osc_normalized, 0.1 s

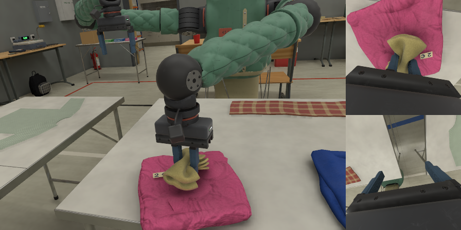R 616 -410 985, 0 0 -100, 0 -100 0, 110. L 1040 -66 778, 0 0 -100, -13 -99 0, 23. Camera 1481 53 1100, -88 -28 -38, -26 96 -9

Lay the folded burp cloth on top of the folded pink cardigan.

[0.000, 0.000, 0.000, 0.000, 0.000, 0.000, -1.00, 0.002, 0.000, -0.001, 0.002, 0.002, -0.006, -0.14]
